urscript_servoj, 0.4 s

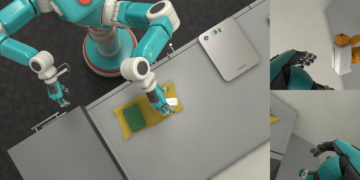R joints 119 35 -91 114 -118 57 -102, 399 19 97, 20 34 -92, 91 30 30, 32, tips 10 10 82, 16 52 82, 4 52 83, -7 27 43, -14 26 39. L joints 2 137 33 84 83 -90 10, 338 358 261, -17 68 -71, -96 -26 -3, 58, tips 10 3 82, 14 -65 83, 3 -65 83, -8 -66 80, -18 -64 70. Torso joints 216. Camera 387 272 1008, -8 -2 -100, -22 97 0
servoj([2.0722, 0.6152, -1.5854, 1.9952, -2.0577, 0.9955, -1.7862]) # right
rq_move(127) # right
set_thumb([0.010, 0.010, 0.082]) # right
set_index([0.016, 0.052, 0.082]) # right
set_middle([0.004, 0.052, 0.083]) # right
set_ring([-0.007, 0.027, 0.043]) # right
set_little([-0.014, 0.026, 0.039]) # right
servoj([0.0324, 2.3841, 0.5692, 1.4620, 1.4425, -1.5771, 0.1668]) # left
rq_move(20) # left
set_thumb([0.010, 0.003, 0.082]) # left
set_index([0.014, -0.065, 0.083]) # left
set_middle([0.003, -0.065, 0.083]) # left
set_ring([-0.008, -0.066, 0.080]) # left
set_little([-0.018, -0.064, 0.070]) # left
set_torso([0.216])

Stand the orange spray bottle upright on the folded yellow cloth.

servoj([2.0705, 0.6145, -1.5865, 1.9945, -2.0594, 0.9945, -1.7860]) # right
rq_move(128) # right
set_index([0.016, 0.051, 0.082]) # right
servoj([0.1379, 2.4190, 0.6460, 1.5044, 1.4997, -1.7303, 0.1480]) # left
set_thumb([0.010, 0.004, 0.082]) # left
set_ring([-0.008, -0.066, 0.081]) # left
